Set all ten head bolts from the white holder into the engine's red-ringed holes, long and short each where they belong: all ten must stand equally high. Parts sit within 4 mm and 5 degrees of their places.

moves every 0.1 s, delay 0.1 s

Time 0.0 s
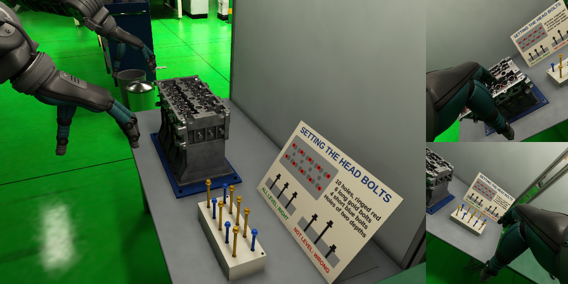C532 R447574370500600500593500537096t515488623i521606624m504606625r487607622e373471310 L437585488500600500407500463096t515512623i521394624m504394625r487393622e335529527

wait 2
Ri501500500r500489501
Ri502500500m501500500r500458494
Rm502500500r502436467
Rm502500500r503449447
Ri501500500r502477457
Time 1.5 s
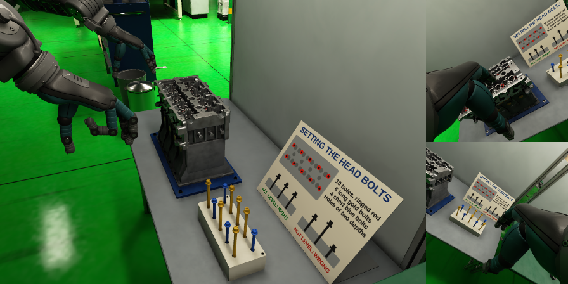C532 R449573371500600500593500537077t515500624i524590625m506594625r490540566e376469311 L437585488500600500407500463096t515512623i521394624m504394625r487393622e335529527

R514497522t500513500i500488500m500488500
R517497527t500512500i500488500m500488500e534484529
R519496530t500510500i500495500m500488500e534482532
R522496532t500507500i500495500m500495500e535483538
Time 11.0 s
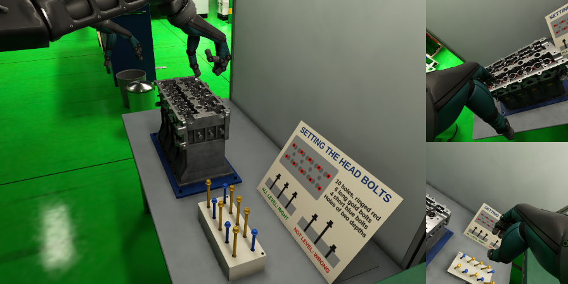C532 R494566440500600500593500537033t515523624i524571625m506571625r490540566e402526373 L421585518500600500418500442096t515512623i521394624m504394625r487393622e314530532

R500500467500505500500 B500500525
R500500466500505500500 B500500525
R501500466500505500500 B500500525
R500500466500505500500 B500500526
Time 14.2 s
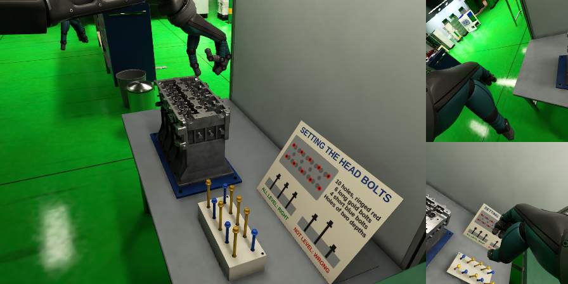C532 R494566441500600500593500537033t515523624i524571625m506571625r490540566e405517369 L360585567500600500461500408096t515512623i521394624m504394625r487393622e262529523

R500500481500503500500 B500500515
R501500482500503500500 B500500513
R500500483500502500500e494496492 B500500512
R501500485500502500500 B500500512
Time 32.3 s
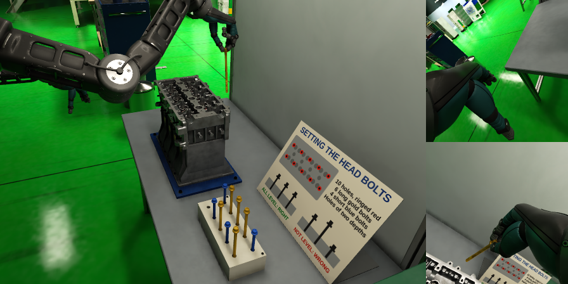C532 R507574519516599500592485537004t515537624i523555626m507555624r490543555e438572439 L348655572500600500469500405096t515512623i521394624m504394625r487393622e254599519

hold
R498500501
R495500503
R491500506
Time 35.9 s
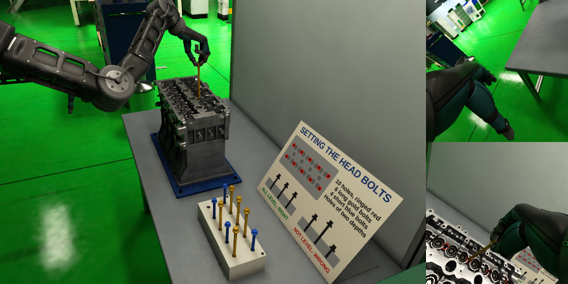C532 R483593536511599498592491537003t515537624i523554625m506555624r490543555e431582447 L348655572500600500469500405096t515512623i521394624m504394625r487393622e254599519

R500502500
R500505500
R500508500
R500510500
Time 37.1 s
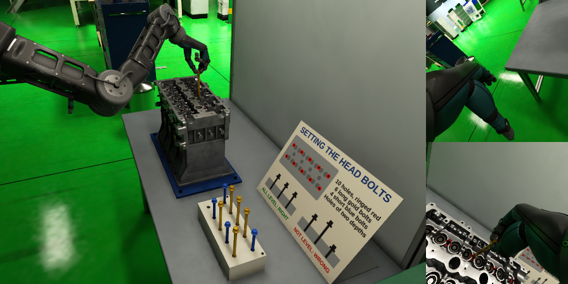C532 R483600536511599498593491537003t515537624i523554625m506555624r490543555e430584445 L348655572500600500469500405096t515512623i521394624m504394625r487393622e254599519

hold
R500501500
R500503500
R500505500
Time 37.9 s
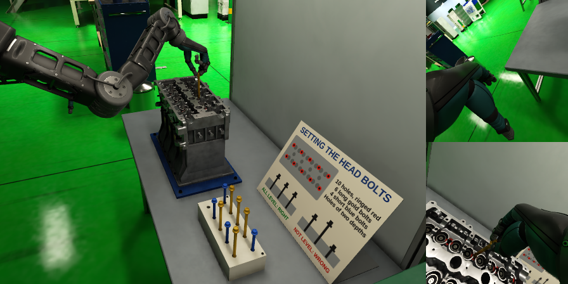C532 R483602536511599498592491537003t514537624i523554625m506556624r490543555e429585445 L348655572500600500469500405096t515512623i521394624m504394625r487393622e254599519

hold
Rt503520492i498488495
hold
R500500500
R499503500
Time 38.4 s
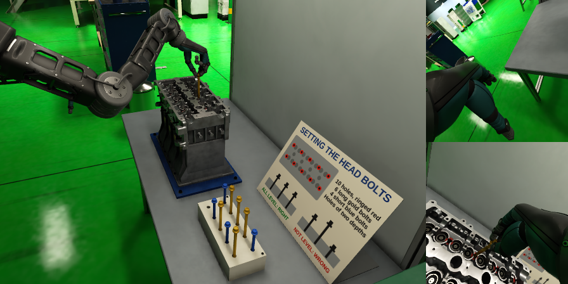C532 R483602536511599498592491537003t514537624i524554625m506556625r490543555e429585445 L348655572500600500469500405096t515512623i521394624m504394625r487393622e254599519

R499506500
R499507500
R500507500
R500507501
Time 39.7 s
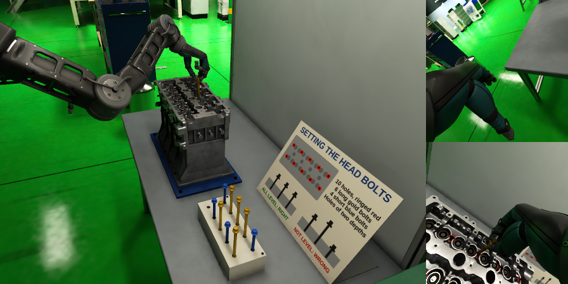C532 R483607536511599498592491537004t515537624i525555626m506556625r490543555e428587444 L348655572500600500469500405096t515512623i521394624m504394625r487393622e254599519

Rt500495500i500505500m500505500
Rt500490500i500513500m500511500r500498504
Rt500492500i499510499m500508500r500497506
Rt500496500i499506499r500498508
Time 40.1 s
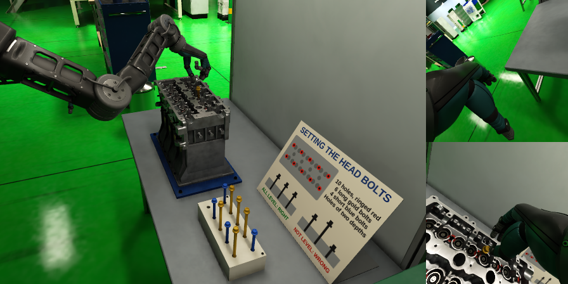C532 R483607536511599498592491537020t515529624i525564626m506564625r490542557e428587444 L348655572500600500469500405096t515512623i521394624m504394625r487393622e254599519

Ri499501500
Rr500500504
Rr500500503
hold
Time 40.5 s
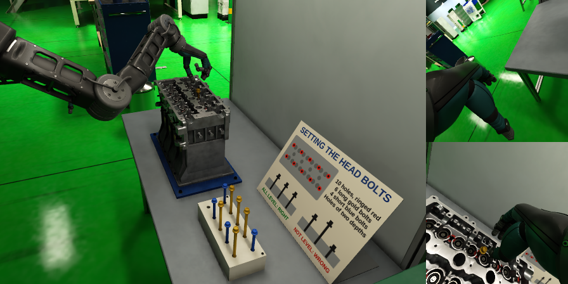C532 R483607536511599498592491537025t515527624i523567625m506567625r490541564e428587444 L348655572500600500469500405096t515512623i521394624m504394625r487393622e254599519

hold
hold
R501500496t500499500m500501500
R503500490t501504500i500498500m500499500r500500499
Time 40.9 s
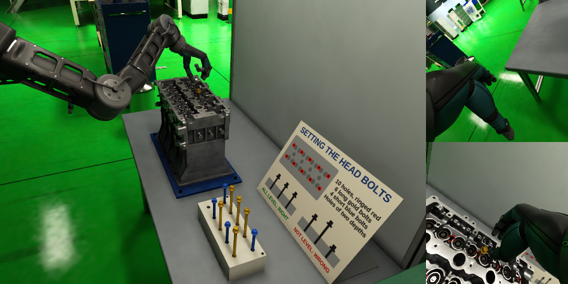C532 R483607536511599498592491537025t515527624i523567625m506567625r490541566e428587444 L348655572500600500469500405096t515512623i521394624m504394625r487393622e254599519

R506501481t500499500i501500500m500501500r500499500
R508500473t501506499i500497499m500497499r500500499
R510499465t500499500i501500500m500499500r500500501
R513499458500500501500i499500500
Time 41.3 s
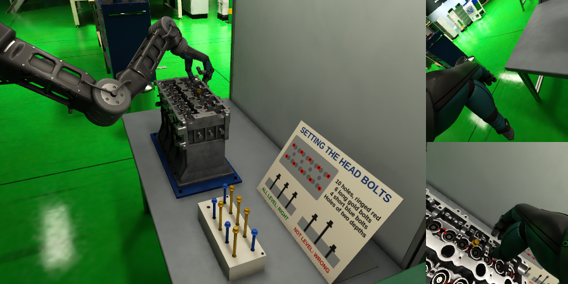C532 R485607528511599498592491537021t515530624i524565625m506566624r490540565e430587437 L348655572500600500469500405096t515512623i521394624m504394625r487393622e254599519

R514499454i500501501e506494456
R514500453500500502500m500500501
R514499453500500502500
R514500453500500503500
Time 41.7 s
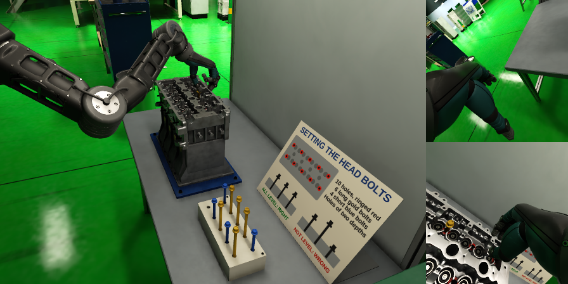C532 R491607509509600498593492537023t515528624i524566626m506566625r490540566e432585420 L348655572500600500469500405096t515512623i521394624m504394625r487393622e253599519

R513501452500500503500
R513505452501500503500
R513509451501500503500
R513512451500500503500
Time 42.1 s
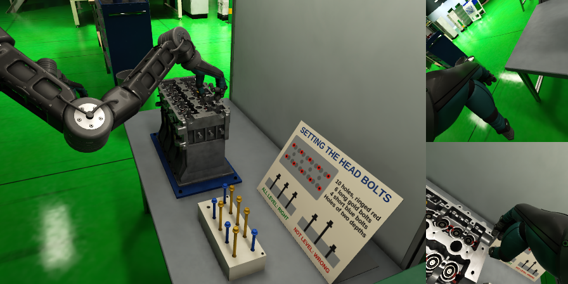C532 R496608490505600500593495537023t515528624i524566626m506566626r490541566e429586406 L348655572500600500469500405096t515512623i521394624m504394625r487393622e253599519

R513515452500500502500
R513519453500500502500
R512523454500500502500
R512524454500501502500
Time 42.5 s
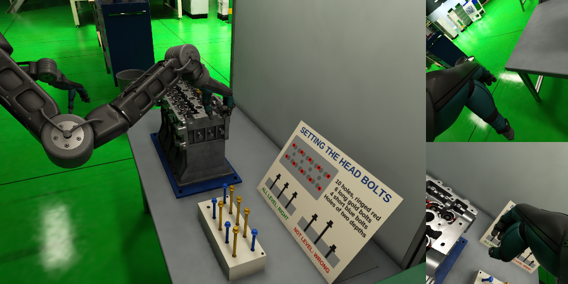C532 R501615470502600500593498537023t515528624i524566626m506566626r490541566e421590396 L348655572500600500469500405096t515512623i521394624m504394625r487393622e253599519

R512525456
R512525457
R512525458e487501485
R512524458
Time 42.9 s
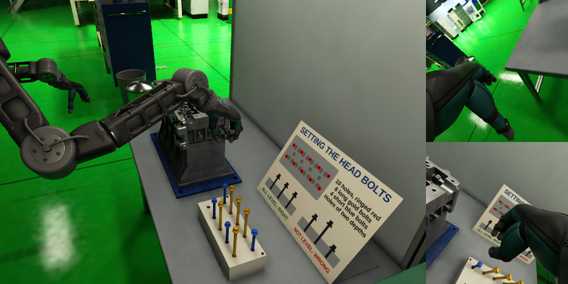C532 R506623454500600500593500537023t515528624i524566626m506566626r490541566e414593389 L348655572500600500469500405096t515512623i521394624m504394625r487393622e253599519

R512527460
R511531464500500500500
R507536473
R504538483
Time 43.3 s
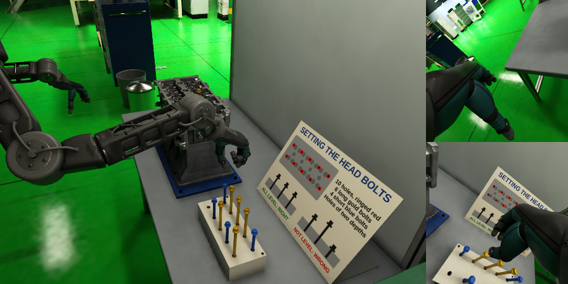C532 R511636436500600500593500537023t515528624i524566626m506566626r490541566e409594385 L348655572500600500469500405096t515512623i521394624m504394625r487393622e254599519

R501537493
R499531498
R499521501
R499514501
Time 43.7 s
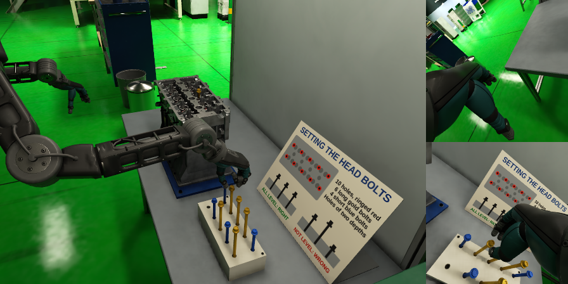C532 R511650433500600500593500537023t515528624i524566626m506566626r490541566e407597386 L348655572500600500469500405096t515512623i521394624m504394625r487393622e254599519

R500507501
hold
hold
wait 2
Rt500504501i500493500m500494500
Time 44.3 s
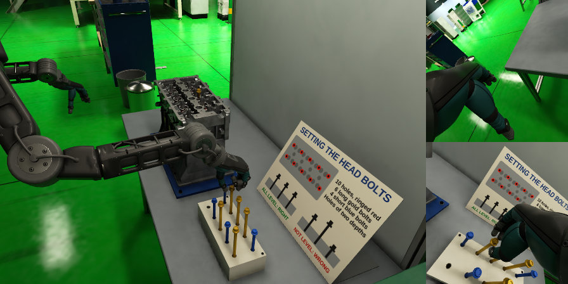C532 R511653434500600500593500537023t515528624i524566626m506566626r490541566e407598387 L348655572500600500469500405096t515512623i521394624m504394625r487393622e254599519

hold
R500499500t500504500i500493499m500494499
Rt500506500i500493500m500494500
Rt500506500i500494500m500495500
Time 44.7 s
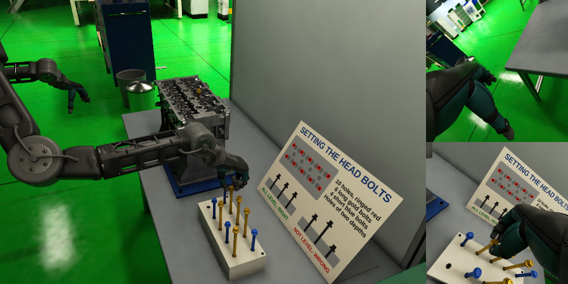C532 R511653434500600500593500537013t515532625i524559626m506560625r490541566e407598387 L348655572500600500469500405096t515512623i521394624m504394625r487393622e254599519

Rt500505500i500494500m500495500
Rt500504499i499497499m500499499
Rt501509497i499496498m500497498r500500498
Ri499497498r500500497
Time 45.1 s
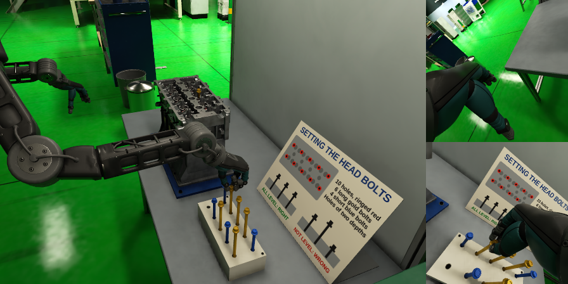C532 R511652434500600500593500537007t515534625i524554626m506557626r490541566e407597387 L348655572500600500469500405096t515512623i521394624m504394625r487393622e254599519

Rt501512496i499494498m500493497
Ri498493498r500500497
Rt501513496m499492497r500500497
hold
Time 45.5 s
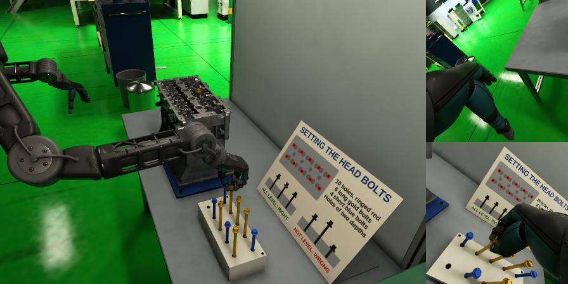C532 R511652434500600500593500537005t515536625i524554626m507557626r490541563e407597387 L348655572500600500469500405096t515512623i521394624m504394625r487393622e254599519

Rt502515495i498493497m499491496r500500497
Rt502517495i498492497
hold
Rm500491496r500501497
R500500500
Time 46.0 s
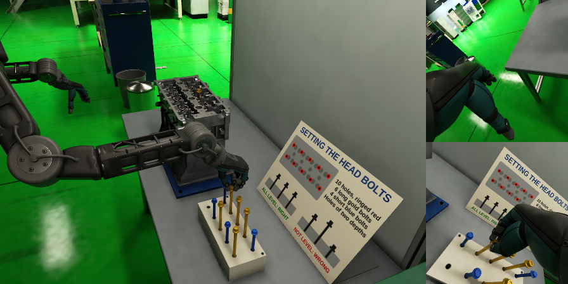C532 R511652434500600500593500537005t515536625i524554626m506557626r490541559e407597387 L348655572500600500469500405096t515512623i521394624m504394625r487393622e254599519

R500498500
R500494500t502516494r500501499
R500488500
R500483500
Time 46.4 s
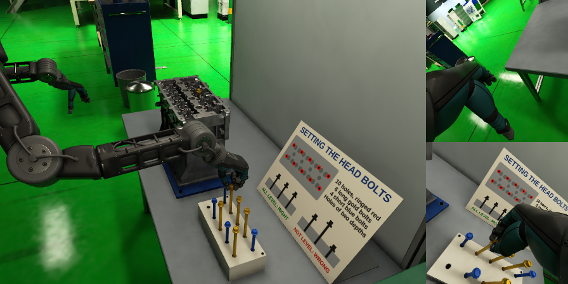C532 R511651434500600500593500537005t515536625i524554626m507557626r490542556e407597387 L348655572500600500469500405096t515512623i521394624m504394625r487393622e254599519

R500478500
R500474501
R501472501
R501472500
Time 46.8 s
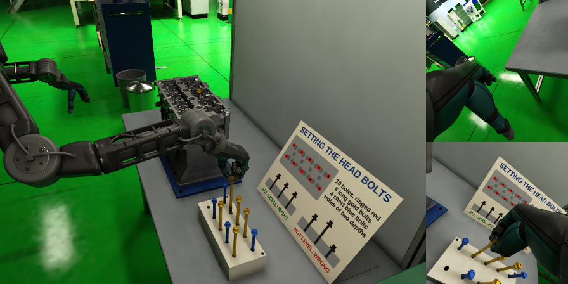C532 R511643434500600500593500537004t514537624i524554626m507557626r490542556e407596385 L348655572500600500469500405096t515512623i521394624m504394625r487393622e254599519

R500472499
R500473500
R500476500
R500480500
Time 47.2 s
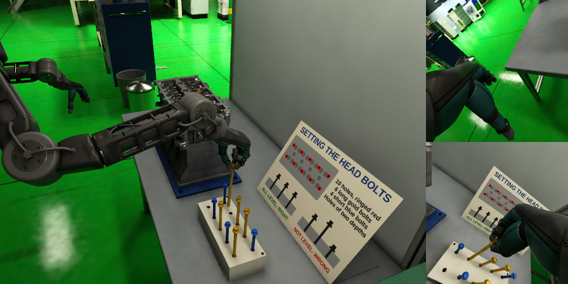C532 R511631434500600500593500537004t514537624i524554626m507557627r490542556e409593384 L348655572500600500469500405096t515512623i521394624m504394625r487393622e254599519

R500485500
R500489500t504514495m499489494r500501499
hold
hold
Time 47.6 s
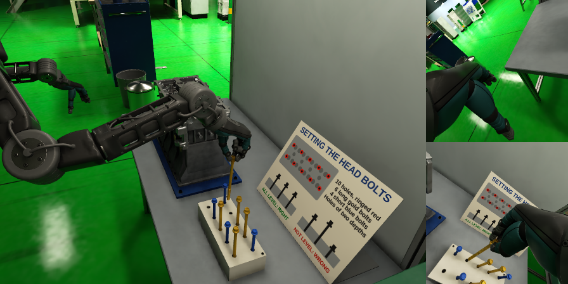C532 R511625434500600500593500537004t514537624i524554626m506557626r490543556e410592383 L348655572500600500469500405096t515512623i521394624m504394625r487393622e254599519

R501500500
hold
R500499501
R499497502
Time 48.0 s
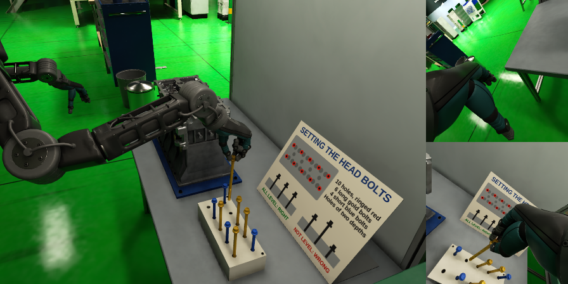C532 R512625434500600500593500537004t515537624i524554626m506557626r490543555e410592383 L348655572500600500469500405096t515512623i521394624m504394625r487393622e254599519

R498493504
R498486508
R498480511e507493499
R496473515
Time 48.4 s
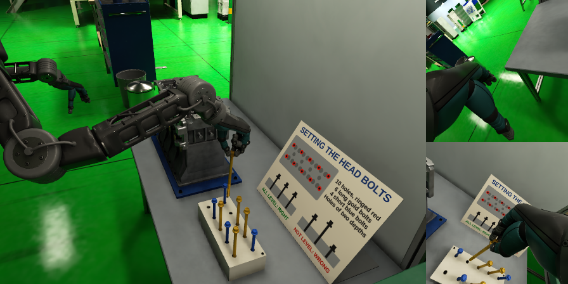C532 R511621436500600500593500537004t515537624i524554626m506556626r490543555e411591383 L348655572500600500469500405096t515512623i521394624m504394625r487393622e254599519

R495468518
R494463521
R495462522
R495461522
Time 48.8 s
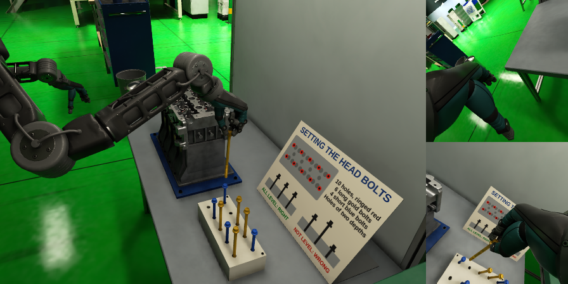C532 R509608444500600500593500537004t515537624i524554626m506556626r490543555e415588384 L348655572500600500469500405096t515512623i521394624m504394625r487393622e254599519

R494462522
R494461523500500499500
R493461523e518483507
R493461524e519480508
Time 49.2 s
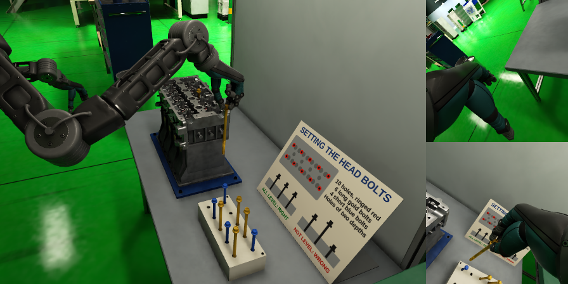C532 R506594451501600500593499537004t515537624i524554626m506557626r490543555e422583387 L348655572500600500469500405096t515512623i521394624m504394625r487393622e254599519

R492463525
R491467529
R490472533500500499500
R489478537
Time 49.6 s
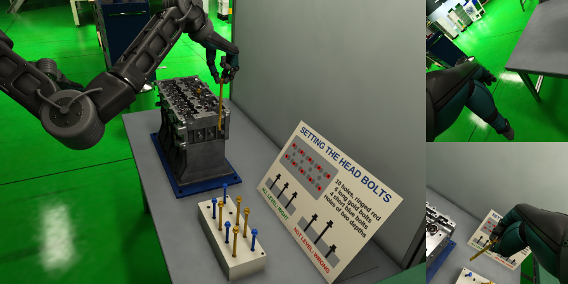C532 R503578464501600500593499537004t515536624i524554626m506557626r490543555e429575391 L348655572500600500469500405096t515512623i521394624m504394625r487393622e254599519

R488484540
R488491542
R489496543m499488493e515471512
R488498544501499499500e514469512
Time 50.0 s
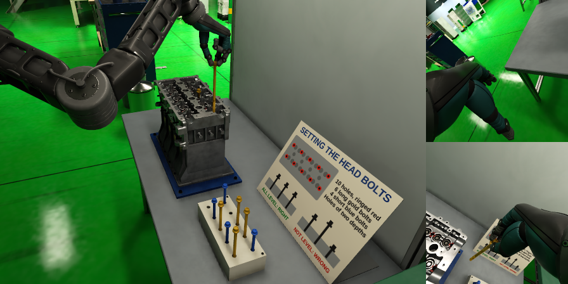C532 R498572480502600500593498537004t515536624i524554626m506557626r490543555e436566397 L348655572500600500469500405096t515512623i521394624m504394625r487393622e254599519

R487499543e514463514
R487499543e513459516
R488499542
R488499542
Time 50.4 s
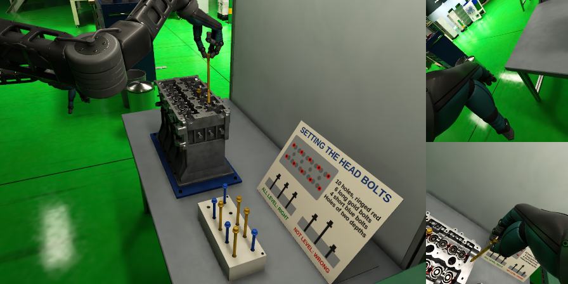C532 R493572498503600500593497537004t515536624i524554626m506556626r490543555e442551403 L348655572500600500469500405096t515512623i521394624m504394625r487393622e254600519

R487499542500500499500
R488498543
R488498544
R488498544501500500500
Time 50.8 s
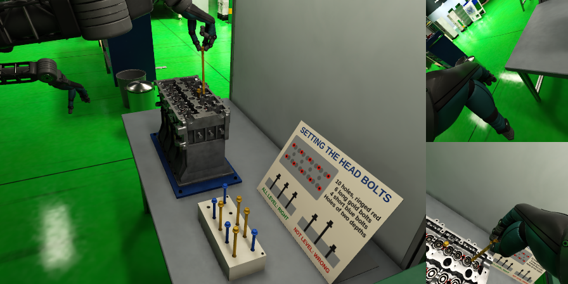C532 R488572513504600500593496537004t515536624i524554626m506556626r490543555e444527414 L348655572500600500469500405096t515512623i521394624m504394625r487393622e254600519

R487499544
R487499544
R487499544
R487500543
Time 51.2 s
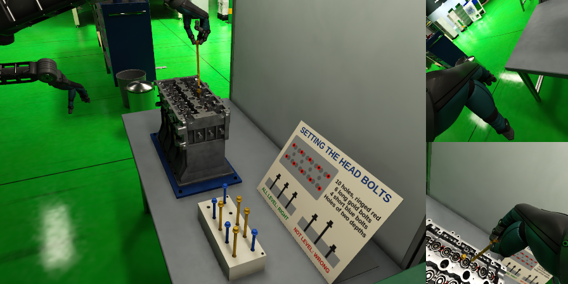C532 R483572533504600500593496537004t515536624i524554626m506556626r490543555e441513432 L348655572500600500469500405096t515512623i521394624m504394625r487393622e254600519

R488501543
R489505539
R490509535
R493515523t502514495i498492497
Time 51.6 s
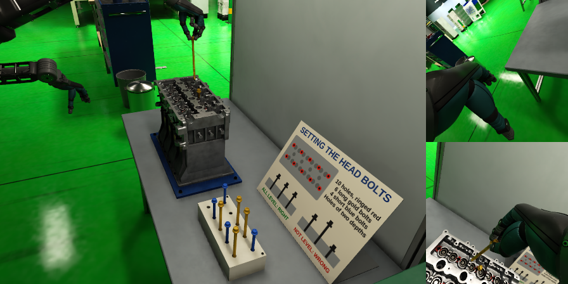C532 R478573550504600500593496537004t515536624i524554626m506556626r490543555e436509450 L348655572500600500469500405096t515512623i521394624m504394625r487393622e253600519

R496519512
R499516503
R501511501
R501505500
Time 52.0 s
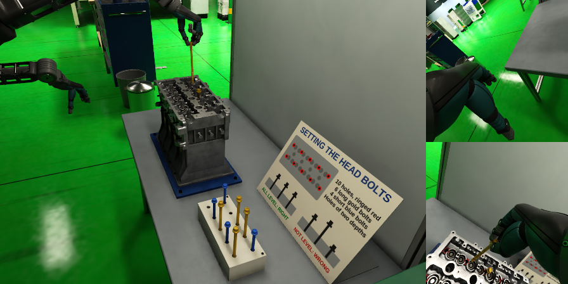C532 R476579555504600500593496537004t515536624i524554626m506556626r490543555e434511457 L348655572500600500469500405096t515512623i521394624m504394625r487393622e253600519

hold
hold
hold
R500501500
R500503500501500500500
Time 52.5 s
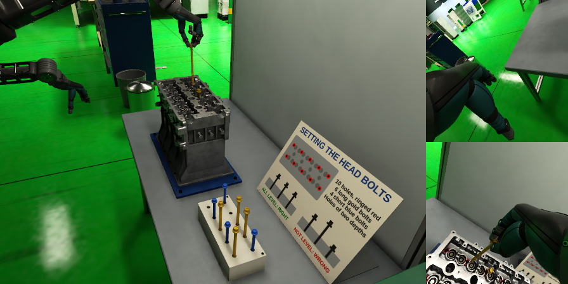C532 R476581555504600500593496537004t515536624i524554626m506556626r490543555e434511458 L348655572500600500469500405096t515512623i521394624m504394625r487393622e253600519

R500506500
R499508499502500501500
R499509499502500501500
R499509498502500501500t501514496m500488493
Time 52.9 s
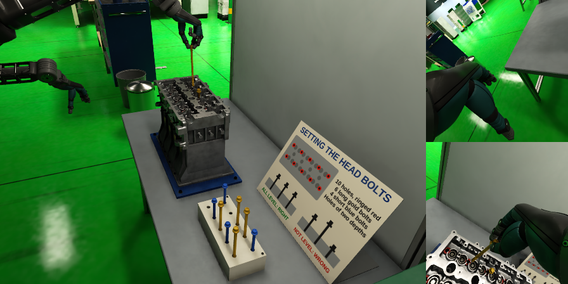C532 R476583555504600502593496537004t515536624i524554626m506556626r490543555e434512457 L348655572500600500469500405096t515512623i521394624m504394625r487393622e253600519

R499507499502500500500
R500505499
R500502500501500500500
R500501500
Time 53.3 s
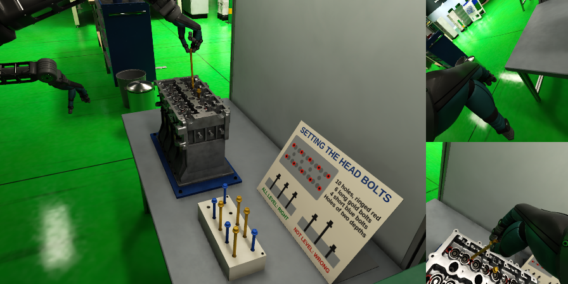C532 R476586554503600505593495537004t514536625i524553626m506556626r490543555e435513456 L348655572500600500469500405096t515512623i521394624m504394625r487393622e253600519

hold
hold
hold
Rt503515495i498494498
hold
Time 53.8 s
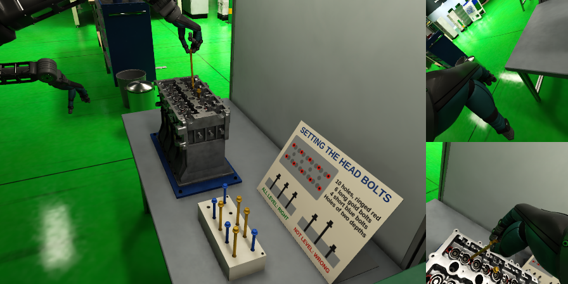C532 R476586554503600505593495537004t514536625i524553626m507556626r490543555e435513456 L348655572500600500469500405096t515512623i521394624m504394625r487393622e253600519

hold
hold
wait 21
R500500500499500500500
R501501501499500501500
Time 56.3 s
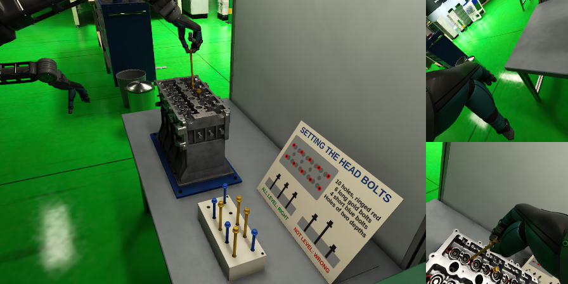C532 R476586554503600505593495537005t515536625i524554626m507556626r490543555e435513456 L348655572500600500469500405096t515512623i521394624m504394625r487393622e253600519

R501501501498500501500
R501502501498500501500
R501501501498500501500
R501501501
